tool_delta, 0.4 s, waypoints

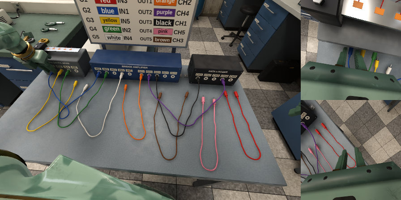R 428 319 185, 18 94 29, 85 0 -53, 23. L -485 415 492, 2 95 30, 100 0 -9, 23. Base. Head 19 53. Camera 472, 0 80 60, 100 0 0

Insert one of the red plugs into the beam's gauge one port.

R500500500 L499528462500500499499
